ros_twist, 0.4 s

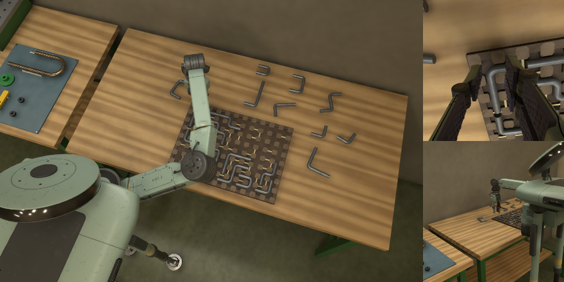R 706 -169 70, 0 0 -100, -18 -98 0, 29. Base. Camera 46 -476 1332, 36 15 -92, 30 -95 -3

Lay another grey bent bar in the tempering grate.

twist: {linear: {x: 0.091, y: 0.198, z: -0.003}, angular: {x: -0.01, y: 0.00, z: -0.09}}
gripper: {position: 0.030}
cmd_vel: {linear: {x: 0.000, y: 0.000}, angular: {z: 0.000}}
